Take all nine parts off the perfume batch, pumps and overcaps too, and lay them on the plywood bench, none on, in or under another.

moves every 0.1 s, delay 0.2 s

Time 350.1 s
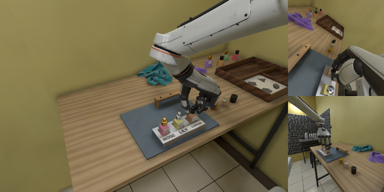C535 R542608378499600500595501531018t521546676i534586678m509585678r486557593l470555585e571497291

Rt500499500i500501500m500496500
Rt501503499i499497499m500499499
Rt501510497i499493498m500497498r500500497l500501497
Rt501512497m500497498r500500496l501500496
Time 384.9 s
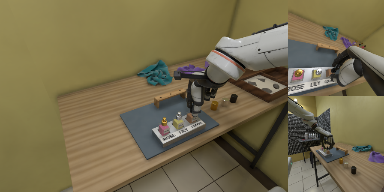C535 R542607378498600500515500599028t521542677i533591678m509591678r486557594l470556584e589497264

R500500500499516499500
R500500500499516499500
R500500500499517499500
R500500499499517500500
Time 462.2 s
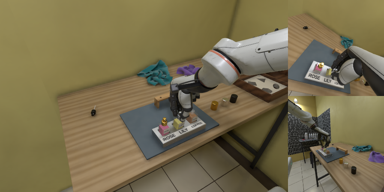C535 R527607370500600500469500595011t520547677i533579678m509580678r485561579l469560572e592497261

R501499500499485501500
R501499500499486500500
R500499500499485500500
R500499500499484501500
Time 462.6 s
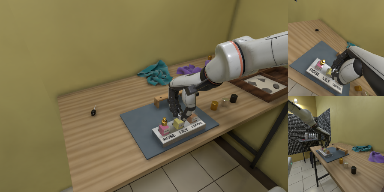C535 R527607370500600500448500585011t520547677i533579678m509580678r485561579l469560572e590497260

R500500499499483501500
R500500499500483501500
R500499500500482501500
R501499500499482501500
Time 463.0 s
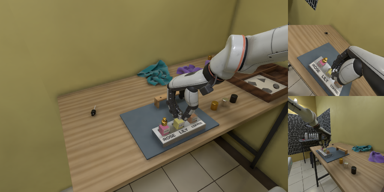C535 R527607370501600500428500570011t520547677i533579678m509580678r485561579l469560572e587497263

R501499500499482500500
R501499500499482500500
R501500500499482500500
R501500500499482500500
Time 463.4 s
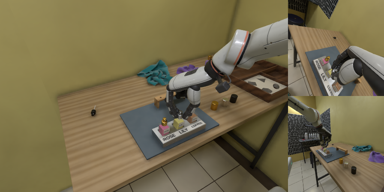C535 R527607370500600501412500548011t520547677i533579678m509580678r485561579l469560572e584496268

R501499500499482500500
R501499500499483500500
R501500500499483500500
R501501500499482500500
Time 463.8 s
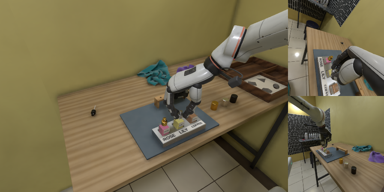C535 R527607370500600501402500522011t520547677i533579678m509580678r485561579l469560572e582495276

R500500500499482500500
R500500500499483500500
R501500500499483500500
R501500500499482500500
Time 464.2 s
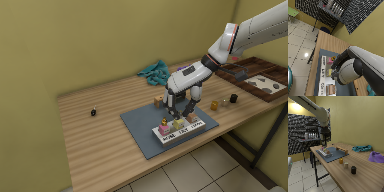C535 R527607370500600501400500495011t520547677i533579678m509580678r485561579l469560572e580496285

R501499500499482499500
R500499500499482499500
R500500499499482500500
R500500499499483500500
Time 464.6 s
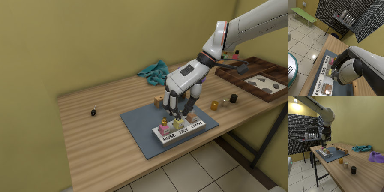C535 R528607370500600501405500468011t520547677i533579678m509580678r485561579l469560572e578497293

R500499500499483499500
R500499500499482499500
R501499500499482499500
R501499500499483500500
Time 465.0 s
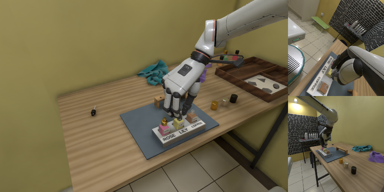C535 R528607370500600501418501443011t520547677i533579678m509580678r485561579l469560572e576499301

R501499500499483500500
R501500499500484499500t501516495i499494498m500492496
R500500499500487499500
R500499500500492499500
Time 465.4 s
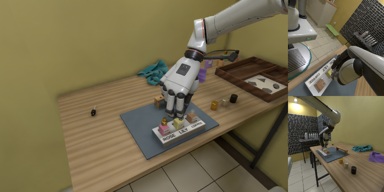C535 R528607370500600500436500424010t519548676i533579677m509580678r485561579l469560572e573501307

hold
hold
R501500499499500500500
hold
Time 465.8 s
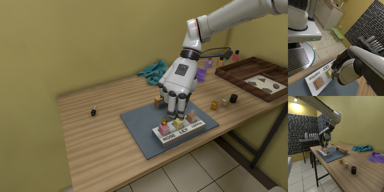C535 R528607370501600501444501417010t519548676i534579678m509581678r485561579l469560572e571502309

hold
Rt502515496m499490496
R500498500
R500497500
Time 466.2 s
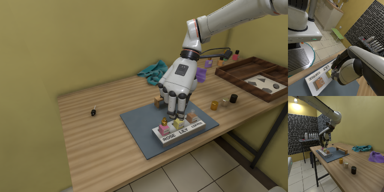C535 R528607370501600500444500417010t519548676i534579678m509581678r485561579l469560572e571502310

R501496499
R501496498
R501496499
R500496499
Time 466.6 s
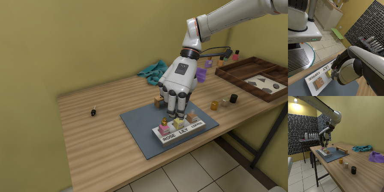C535 R528606370501600500444500417010t520548677i534579678m509580678r485561579l469560572e571502310

hold
R500498500
hold
R501499499
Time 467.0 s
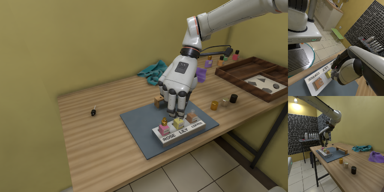C535 R528605370501600500444500417010t520548677i534579678m509580678r485561579l469560572e571502309

hold
hold
hold
R500496500
R500494500
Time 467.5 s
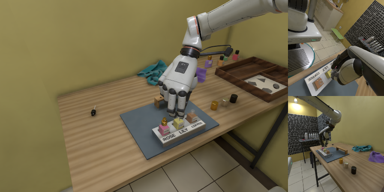C535 R528604370501600500444500417010t520548677i534579678m509580678r485561579l469560572e571502309

R500493499
R500493499
R500493499
R501494499
